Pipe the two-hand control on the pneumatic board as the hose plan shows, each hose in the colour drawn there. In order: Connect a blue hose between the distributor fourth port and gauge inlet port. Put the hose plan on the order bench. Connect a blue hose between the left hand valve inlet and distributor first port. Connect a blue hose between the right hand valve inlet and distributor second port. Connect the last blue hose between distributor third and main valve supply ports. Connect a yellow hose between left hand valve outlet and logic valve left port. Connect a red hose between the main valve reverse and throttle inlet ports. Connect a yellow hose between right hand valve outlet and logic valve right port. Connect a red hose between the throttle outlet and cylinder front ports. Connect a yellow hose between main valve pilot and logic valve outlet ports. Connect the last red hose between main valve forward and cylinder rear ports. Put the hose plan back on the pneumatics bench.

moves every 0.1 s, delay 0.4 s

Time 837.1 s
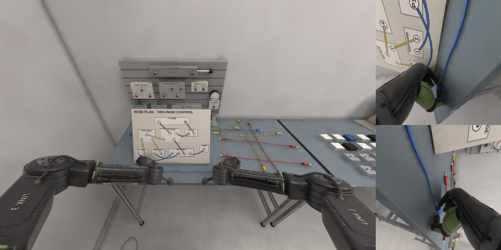C538 R568648343570571500500500600013t517527606i517566608m506543574r490540566l479539560e601590289 L439648344430571501498500400006t517471606i519444608m506457574r490460567l479461559e408579295 E500537

Ri501495500 Lt501496498i501504498m500500497r500500497
R500500499t500504500i500495500 Lm500500497r500500497
R500501500i501495500 Lm500500497r500500497l500500498
Rt500502500i501495500 Lt500498499m500500497r500500497l500500498
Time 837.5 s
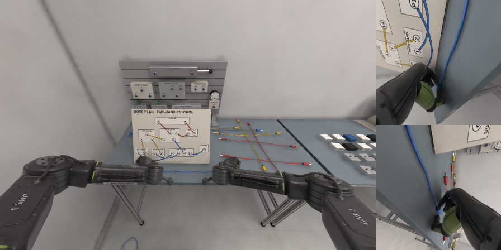C538 R568648343570571500500500600012t517527606i517565608m506543574r490540566l479539560e601590289 L439648344430571501498500400004t517470606i519445608m506457573r490460565l478461559e408579295 E500537

Rt500502500i501495500
R499501498t500499499i500499499 Lm500500497r500499498l500499498
Rt500502498i500497498m500500499r500500499l500500499
Rt501505497i501494497m500500497r500500497l500500497
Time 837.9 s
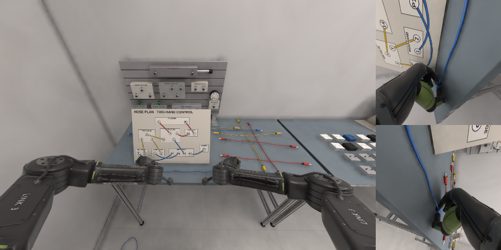C538 R568648343570571500500500600004t517532606i518560608m507543574r490540566l479539560e601590289 L439648344430572501498500400003t518468606i519444608m506457570r490460562l479461556e408579296 E500537

Rt501507497i501493497l501500497 Lm500499498r500499498l500499499
Rm500500497r500500497
R500499498t501507497i502492496m500500497r500500497l501501497 L500500499
R500497498m500500497 L500497499
R499493499t500506498i501492497m500500497r500500497 L501494499
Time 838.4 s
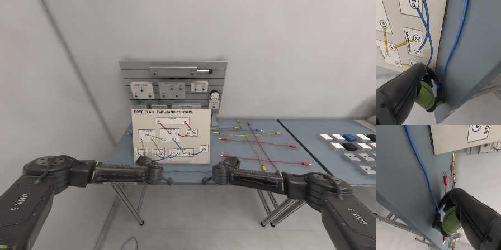C538 R568649343570571500500500600002t517533606i518558607m507543573r490540565l479539559e601590290 L439648345430571501498500400003t518468607i519444608m506457566r490459559l479460553e408579296 E500537

R498489499t500503499i500495498m500500497r500500497l500500498 L501489499t499499498i500504498r500499500
R498487499t500502499i500496498m500500497l500500498 L502486499t499500499m500500501r500499501l500500501
R498486499r500501498 L502486499m500500502r500500502
R498487499m500501498l500501499 L502488499t500499499l501501502
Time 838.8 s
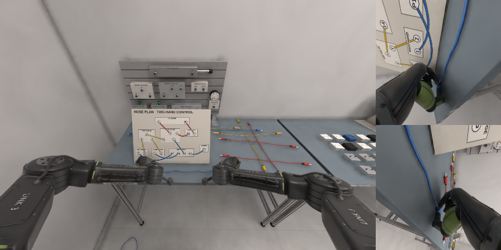C538 R568648343570571500500500600002t518534606i519558608m507543569r490540562l479540555e601590289 L439648344430572501498499400003t518468607i519444608m506456565r490459558l478459552e408579295 E500537

R498490499m500501499 L501490499m500500502
R499494500 L501493499
R500497500
hold
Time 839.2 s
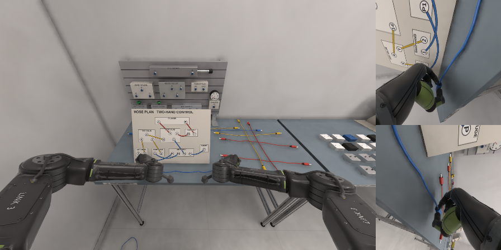C538 R567644343570571500500500600002t518533606i518558608m507543566r490540559l479540553e601589290 L440643344430572501498499400004t517469606i519444608m506456565r490458559l478459553e408577295 E500537

hold
hold
hold
hold
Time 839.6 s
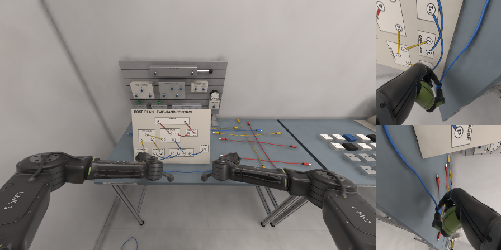C538 R567641343570571500500500600002t518533606i518558608m507544565r490541558l479541552e601588290 L441641344430571501498499400004t517469606i519444608m507456567r490459560l479460554e407575296 E500537

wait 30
Rt499502499i501495497m500500501r500501500
hold
hold
hold
hold
hold
hold
hold
